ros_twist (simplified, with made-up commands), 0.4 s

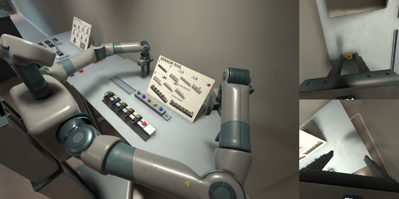R 525 -499 244, 0 0 -100, -65 -76 0, 128. L 782 216 19, 0 0 -100, -100 -2 0, 46. Base. Camera 52 -587 814, 49 51 -71, 71 -70 -1

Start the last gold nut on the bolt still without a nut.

right_twist: {linear: {x: 0.000, y: 0.000, z: 0.000}, angular: {x: 0.00, y: 0.00, z: 0.00}}
right_gripper: {position: 0.128}
left_twist: {linear: {x: 0.000, y: -0.002, z: 0.000}, angular: {x: 0.00, y: 0.00, z: 0.00}}
left_gripper: {position: 0.006}
cmd_vel: {linear: {x: 0.000, y: 0.000}, angular: {z: 0.000}}
